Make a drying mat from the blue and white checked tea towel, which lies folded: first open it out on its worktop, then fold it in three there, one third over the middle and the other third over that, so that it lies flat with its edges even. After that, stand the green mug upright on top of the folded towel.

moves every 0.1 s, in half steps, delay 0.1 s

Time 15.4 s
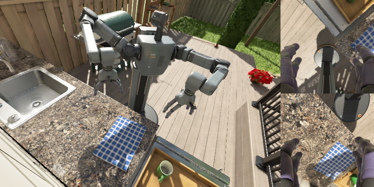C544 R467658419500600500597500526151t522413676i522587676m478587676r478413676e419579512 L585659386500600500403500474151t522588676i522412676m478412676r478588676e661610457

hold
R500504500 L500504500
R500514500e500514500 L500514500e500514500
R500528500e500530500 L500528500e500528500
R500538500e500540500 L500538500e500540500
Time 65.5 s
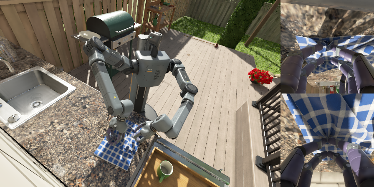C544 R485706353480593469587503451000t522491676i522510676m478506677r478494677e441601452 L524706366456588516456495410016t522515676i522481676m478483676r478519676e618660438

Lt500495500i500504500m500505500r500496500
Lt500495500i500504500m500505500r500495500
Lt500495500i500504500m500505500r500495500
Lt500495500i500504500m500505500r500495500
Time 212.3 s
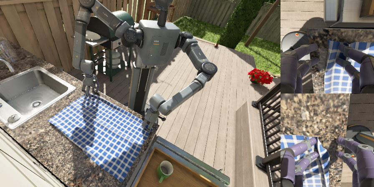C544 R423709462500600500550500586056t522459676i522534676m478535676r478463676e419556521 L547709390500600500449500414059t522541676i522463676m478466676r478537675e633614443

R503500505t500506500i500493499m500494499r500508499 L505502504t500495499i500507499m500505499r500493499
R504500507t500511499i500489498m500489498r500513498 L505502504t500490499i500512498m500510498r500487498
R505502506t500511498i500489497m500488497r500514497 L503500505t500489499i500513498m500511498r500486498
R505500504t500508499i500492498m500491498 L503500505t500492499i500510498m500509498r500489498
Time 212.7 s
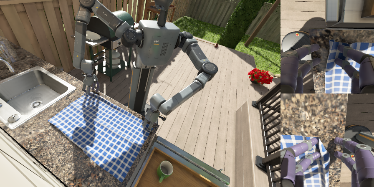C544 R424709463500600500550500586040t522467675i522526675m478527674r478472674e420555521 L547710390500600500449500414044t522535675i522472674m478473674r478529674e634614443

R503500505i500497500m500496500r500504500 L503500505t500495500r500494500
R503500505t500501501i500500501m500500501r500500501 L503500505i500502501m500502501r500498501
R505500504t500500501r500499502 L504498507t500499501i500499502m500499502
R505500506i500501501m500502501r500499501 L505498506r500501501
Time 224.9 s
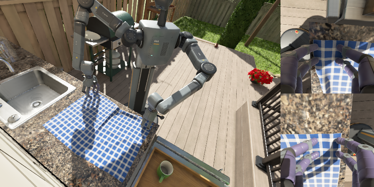C544 R424709458500600500553500585049t522465676i522533675m478534676r478466676e419554516 L544709391500600500453500412049t522534676i522466675m478466676r478534676e632614443

R489504514500496500500 L519506484500506500500
Rt500500501i500502501 L512506489
Rr500499500 L506506495
Lt501501500
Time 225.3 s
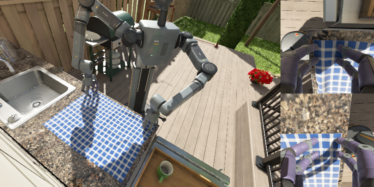C544 R422709461501600500550500586049t522465676i522534676m478534676r478466676e419554518 L547709388500600500450500414049t522534676i522466676m478466676r478534676e633614443

Li500499501m500499501r500501500
Ri500502501 L504504498
R500494500502500499500e503502510 L504496500
R500482500505500497500 L505484502500502500500i500498500r500501500
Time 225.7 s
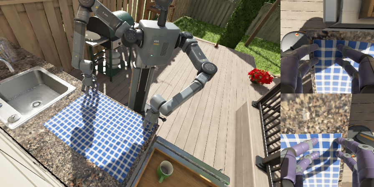C544 R422709461500600500551500586049t522466676i522534676m478534676r478465676e419554518 L547709388500600500450500413050t523535676i522466676m478465676r478535676e633614443

R500476504509500495500 L506470508t499500500i500499500
R501476506508500494500t500500499i500499499 L508468516m500501499r500499500
R503484505504500495500r500501500 L508480512r500499500
Li500501500
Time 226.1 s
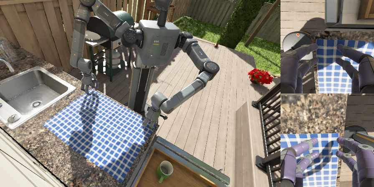C544 R422705462503600505550494586051t522465676i522535676m478534676r478465676e421553521 L548704390500600500449500414051t522535676i522465676m478465676r478535676e636612444

hold
R499502498 L497502499
hold
hold
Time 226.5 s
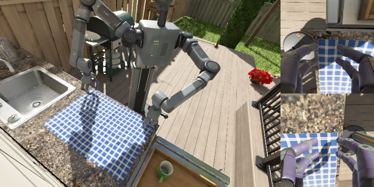C544 R422704462504600506550493586050t522465676i522535676m478534676r478466676e421553521 L549703390500600500449500414051t522535676i522465676m478466676r478535676e637611444

L501498502
hold
hold
hold
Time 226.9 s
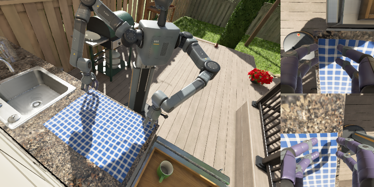C544 R422704462504600506550493586050t522465676i522535676m478534676r478466676e421553521 L549703391500600500449500414051t522535676i522465676m478466676r478535676e637611444

hold
hold
hold
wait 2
R506514508496500505500 L499518503
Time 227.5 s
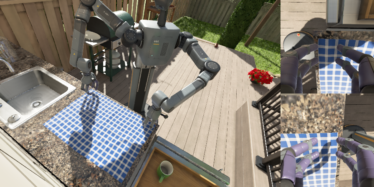C544 R422704462504600506550493586050t522465676i522535676m478534676r478466676e421553521 L549703390500600500449500414051t522535676i522466676m478466676r478535676e637611444

R513528516488500508500 L500534504
R511526512 L502532504
R505518506496500502500 L503520501
R501510502 L500510500
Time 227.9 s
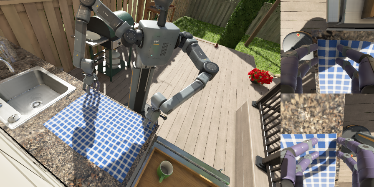C544 R424709464500600501551499586050t522465676i522535676m478534676r478466676e421552519 L549708391500600500449500414051t522535676i522466676m478466676r478535676e636614444

hold
R500504500r500499500 Li500500499
Lr500501500
Rt500503500i500497500m500496500r500504500 L500504500t500496500i500505499m500504500r500496500
R498504496t500504500i500496500 L499504498t500495500i500504500
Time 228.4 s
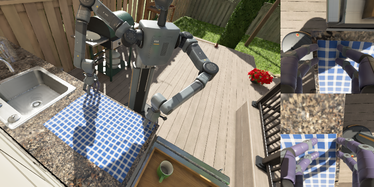C544 R424709464500600500551500586050t522465675i522535676m478534676r478466675e420552519 L549709391500600500449500414050t522535676i522466676m478466676r478534676e636614444

R497504495m500496500 L498504496i500504500m500504500r500496500
R497504495t500504500i500496500m500496500r500504500 L497504495t500495500i500504500m500504500r500496500
R497504495i500496500m500496500r500504500 L497504495t500496500i500504500m500504500r500496500
R496504493t500504501i500496501m500496501r500504501 L497504495t500496500i500504500m500504500r500496500
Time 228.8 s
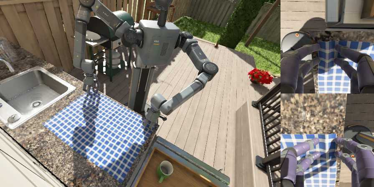C544 R424709463500600500551500586040t522470675i522530675m478530676r478471675e420553518 L548709390500600500449500414038t522528676i522471675m478471676r478529675e635614444

R496504493t500503501i500496501m500496501r500504501 L497504495t500496500i500504500m500504500r500496500
R497504495t500504500i500496500m500495500r500504500 L497504495t500496500i500504500m500504500r500496500
R496504493t500505500i500494500m500494500r500505500 L495504496t500496501i500504501m500504501r500497501
R495504494i500494500m500494500r500505500 L495504496t500497501i500504501m500504501r500497501
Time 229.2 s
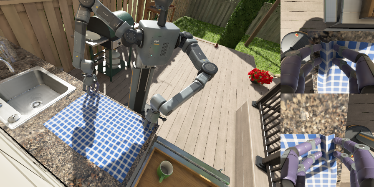C544 R423709462500600500550500586031t522475676i522526676m478526676r478475676e420553518 L548709389500600500449500414028t522523675i522476675m478476676r478524675e634614443

R495504494t500504500i500495500m500495500r500505500 L497504495t500496500i500505500m500505500r500496500
R496504493t500504500i500494500m500494500r500505500 L497504495t500495500i500506500m500506500r500495500
R496504493t500504501i500494500m500494500r500505500 L497504495i500506499m500506499r500495500
R496504493t500504501i500495500m500494500r500505500e496510505 L497504495t500496501i500505500m500506500
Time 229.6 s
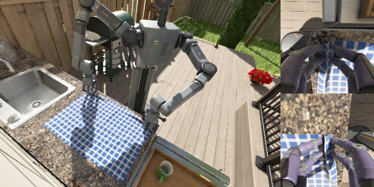C544 R422709461500600500551500586017t522482676i522518676m478519676r478482676e419554517 L547709387500600500449500414015t522517676i522483676m478482676r478518676e632614443

R497504495t500504500i500494500m500494500r500505500e496510505 L497504495t500496500i500505500m500505500r500496500
R497504495t500504500i500494500m500494500r500505500e495506498 L497504495t500496500i500505500m500505500r500496500
R497504495t500504500i500494500m500494500r500505500e495506496 L497504495t500496500i500505500m500506500r500496500
R496506493t500504501i500494500m500494500r500505500e495506496 L497504495t500496501i500505500m500506500r500496501
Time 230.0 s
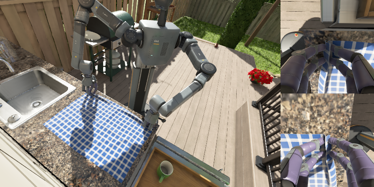C544 R422709460500600500550500586006t522487676i522512676m478515677r478487676e419555518 L546709386500600500449500414005t522512675i522488676m478487676r478513676e631614443

R496506493t500504500i500494499m500493499r500506500e497506495 L497504495t500496501i500506500m500506500r500496501
Rt500505500i500493499m500493499r500506500e497504495 Lt500495500i500507499m500506499r500495500
Rt500506500i500497499m500492499r500506500 Lt500493499i500502499m500508499r500493499
Rt500501500m500492499r500500499 Lt500498499m500503499r500493499
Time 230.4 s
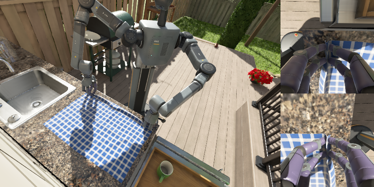C544 R421709459500600500551500586002t522490677i522511678m478512677r478491677e419555518 L546709386500600500449500414002t522510677i522488678m478490677r478511677e630615442

R497508499t500505498i500491497m500492497r500506498 Lt500495498i500509497m500507497r500494498
Rt500508496i500485494m500487494r500512495 Lt500492496i500515495m500512494r500489495
Rt500512495i500481492m500483492r500517493 Lt500489495i500519493m500517492r500485493
R496502497502500499500 L501504497t500488495m500517492
R492478488511500495500 L495478491r500485493
R484452477520500490500 L491450482
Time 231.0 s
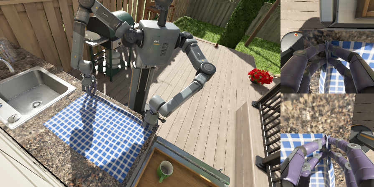C544 R421708459501600501550498586000t522491677i522511677m478510677r478492676e419555518 L545708385500600500449500414001t522509677i522488678m478490677r478510677e630614442

R478440466524500485500 L484438470i500518492
R476444458524500485500 L479442464
R470454446522500486500 L472454454
R464464438522500486500 L467466445
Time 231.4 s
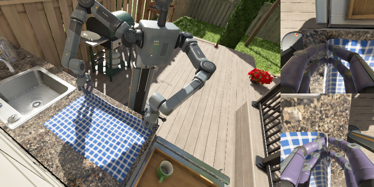C544 R417697453509598516550481585000t522491677i522511677m478510677r478492676e418556515 L542697380500600500449500414001t522509677i522488678m478491677r478510677e626610440

R460478431522500486500e466550434 L463478441498500501500
R458490427520500487500 L464490438496500500500
R462504430517500489500 L465504441492500502500
R465516437514500493500 L468514447491500505500
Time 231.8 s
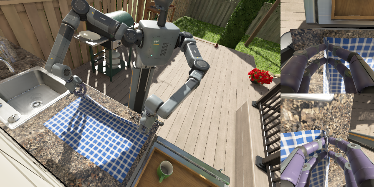C544 R408692437520592533547461579000t522491677i522511677m478510677r478492676e409569497 L533692365500600499449499414001t522509677i522488678m478491677r478510677e608609438

R468524442512500494500 L473524451489500505500
R471528448511500495500 L476530454488500506500
R477534456507498496500 L480534461488500506500
R480536465 L483536471488500506500
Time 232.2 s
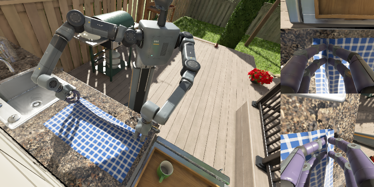C544 R401696426525588541544452576000t522491677i522511677m478510677r478492676e407580485 L528696355496600494449493414001t522509677i522488677m478491677r478510677e599611439

R484534472501500502500 L485538476489500505500
R488530477501500502500 L489534479489500505500
R493518486 L494522488
R497506495
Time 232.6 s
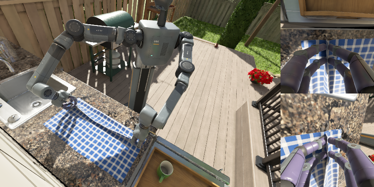C544 R397704418526586543543449575000t522491677i522511677m478510677r478492676e408591475 L524705349492599486450484415001t522509677i522489677m478491677r478510677e592616441

hold
L503500501
hold
hold
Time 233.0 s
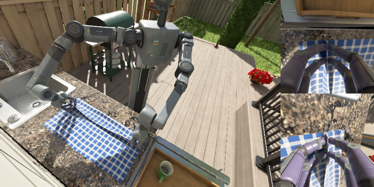C544 R397705418525587543544450575000t522491677i522511677m478510677r478492676e408591475 L524705349492599486450483415001t522509677i522489677m478491677r478510677e592616441

hold
hold
L500500500
hold
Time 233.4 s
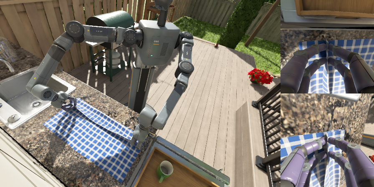C544 R397705418525587543544450575000t522491677i522511677m478510677r478492676e408591475 L524705349492599486450483415001t522509677i522489677m478491677r478510677e592616441

hold
R500498500t500508496i500485493m500487494r500512495 L499498498t500491495i500515493m500513494r500488494
R498498496t500496498i500498497m500500497r500499498 L497498495498500501500t500503498i500502497m500500497r500500497
R495496491t500484499i500513498m500514498r500484499 L495496491495500503500t500516499i500487498m500485499r500514499
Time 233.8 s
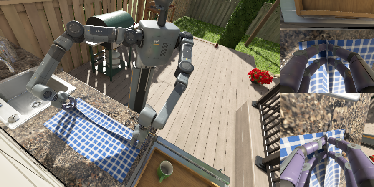C544 R397705418525587543544450575000t522491677i522511677m478510677r478492676e408591475 L524705348492599486450483415001t522509677i522489677m478491677r478510677e591616441

R494496488t500480500i500519499m500519499r500479500 L493494486491500505500t500520500i500481499m500480500r500519500
R492494484i500518501m500517501r500481501 L491492482490498507500m500482501r500517501
R491492482r500491500 L487492480490500507500
R487490480m500503500r500497500 L488492477488500506500r500503500
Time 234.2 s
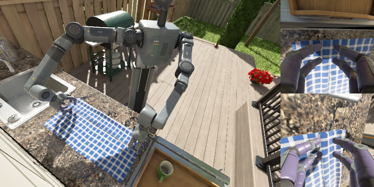C544 R396704415525587543544450575035t522472676i522526676m478527676r478473676e408592474 L522704345488597480451477416036t522528676i522473676m478474676r478527676e593616440

R486490478i500501500 L485490476486500507500m500499500
R487490480 L485488476487500509500
R491490482 L487486480488500508500
R495490487 L493488486491500505500
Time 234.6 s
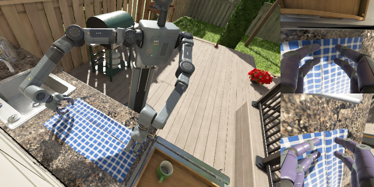C544 R393702411526587543544450575040t522470676i522529676m478529676r478470676e409596471 L518702340483594471452467419041t522530676i522470676m478470676r478530676e593616440

R496490493 L495490491495500503500
L498494496496500502500
R500498500
L502500499
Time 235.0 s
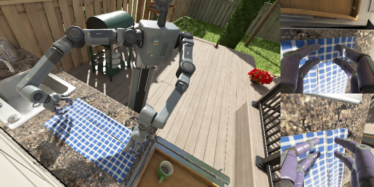C544 R391700409525587543544450575040t522470676i522529676m478529676r478470676e409597470 L517699337481592467453462420041t522530676i522470676m478470676r478530676e594616440

hold
hold
hold
hold
Re500506500 Le502502499
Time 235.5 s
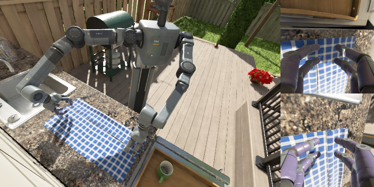C544 R392700409525587543544450575040t522470676i522529676m478529676r478470676e409597470 L517700337481592467453461420041t522530676i522470676m478470676r478530676e594616440

R500498500e499510503 Le505504497
Re498512505 L501498502e507506496
Re498514505 Le509510495
R502496499e498514505 L500496500e507512496
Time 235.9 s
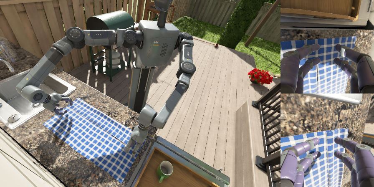C544 R392700408525587543544450575040t522470676i522529676m478529676r478470676e409599471 L517699337481592467453461421041t522530676i522470676m478470676r478530676e596617439

Re497518508 Le507514496
Re497518508 Le509514495
Re499522507 Le509518495
R501498502502500499500e498526510 Le509520495
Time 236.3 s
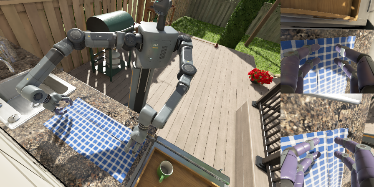C544 R392700408525587543544450575040t522470676i522529676m478529676r478470676e408602472 L517699337481592467453461421041t522530676i522470676m478470676r478530676e597620439

Re498528510 Le509520495
Re498530510 Le507520496
Re498528510 Le505520497
Re499524507 Le505518497
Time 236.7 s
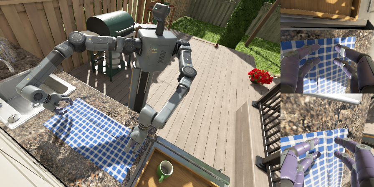C544 R392700409526587543544450575040t522470676i522529676m478529676r478470676e408609475 L517699337481592467453461421041t522530676i522470676m478470676r478530676e600625438

Re499528507 Le505520497
Re500532509 Le505522497
Re498534510 Le504522498
Re499530507 Le502520499
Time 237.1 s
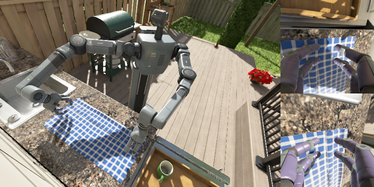C544 R391700409526587543544450575040t522470676i522529676m478529676r478470676e408614477 L517699337481592467453461421041t522530676i522470676m478470676r478530676e601629437

Re500524504 Le502516499
Re500526504 Le502518499
Re500528504 Le502520499
Re500530504 Le502520499
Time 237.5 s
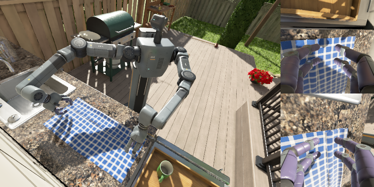C544 R392700409526587543543450575040t522470676i522529676m478529676r478470676e407620479 L517699337481592467453461421041t522530676i522470676m478470676r478530676e601633437

R500500500e500534504 L500500500e500520500
Re500534504 Le500522500
Re500528504 Le500518500
Re500520504 Le498510501
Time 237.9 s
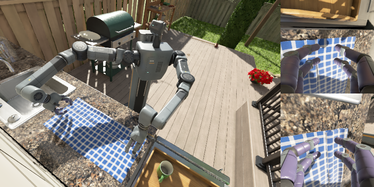C544 R391700409526587543544450575040t522470676i522529676m478529676r478470676e407627480 L517699337481592467453461420041t522530676i522470676m478470676r478530676e602637437

Re501514502 Le498508501
hold
R501502502
hold
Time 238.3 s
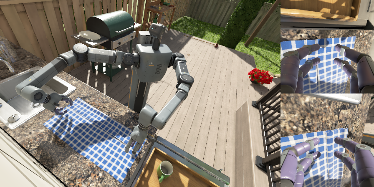C544 R392700409526586543543450575040t522470676i522529676m478529676r478470676e407630480 L517699337481592467453461421041t522530676i522470676m478470676r478530676e602639437

hold
hold
R512500519487500509500 L511506517512500494500t500504500i500496500m500496500r500504500
R523502540472500516500e501440603 L520508535522500486500t500508500i500492500m500492500r500508500
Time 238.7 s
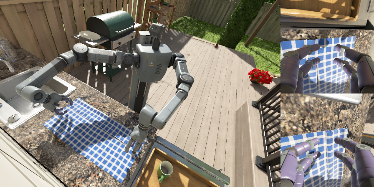C544 R392700409526586543543450575040t522470676i522529676m478529676r478470676e407630480 L517699337481592467453461421041t522530676i522470676m478470676r478530676e602639437

R529500552468500516500 L525504544524500485500
R532500553468502516500 L527504544526500484500
R529506548468502516500 L525510539524500485500
R527514544470500516500 L520516535522500486500
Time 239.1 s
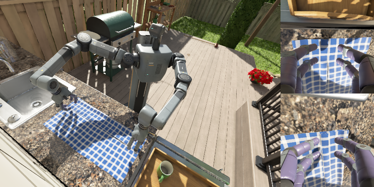C544 R397701418513596523549473583040t522470676i522529676m478529676r478470676e409617504 L522701346491598484450481415056t522538676i522463676m478463676r478537676e596639438

R526520543472500515500 L520520535520500487500
R525522539473500514500 L521520532515500490500
R517514525484500508500 L513514520509500495500
hold
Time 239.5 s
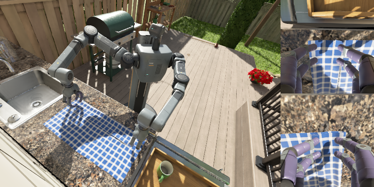C544 R402706427500600500550500586040t522470676i522530676m478530676r478470676e418611528 L527705355500600499449499414056t522538676i522462676m478462676r478538676e594640438

L500502500
hold
hold
hold
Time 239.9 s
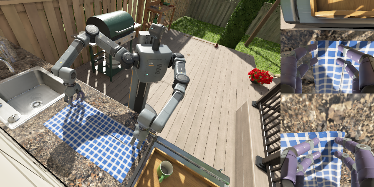C544 R402706427500600500550500586040t522470676i522530676m478530676r478470676e418611528 L527706355500600500449500414056t522538676i522462676m478462676r478538676e594640438

hold
R503500501 L502500499
L502500499
R501498502
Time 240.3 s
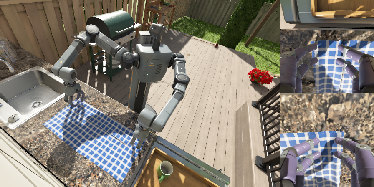C544 R403706427500600500550500586040t522470676i522530676m478530676r478470676e418611528 L528706355500600500449500414056t522538676i522462676m478462676r478538676e594640438

hold
hold
hold
R499508498498500501500 L500506500t500502500i500498500m500497500r500502500
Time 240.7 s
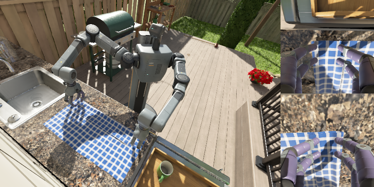C544 R403705427500600500550500586040t522470676i522530676m478530676r478470676e418611529 L528706355500600500449500414056t522538676i522462676m478462676r478538676e594640438

R498514496 L500512500498500501500
R499512498 L501514502i500498500m500498500r500502500
R500510500 L502510499
R501508502 L502508499
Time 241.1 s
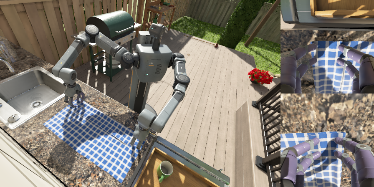C544 R402708427500600499550501586040t522470676i522530676m478530676r478470676e418612528 L528708355499600499449499414060t522539676i522461676m478460676r478539676e596641438

R500506500 L500506500
R500504500 L500504500
Lt500501500
L500504500500500500500
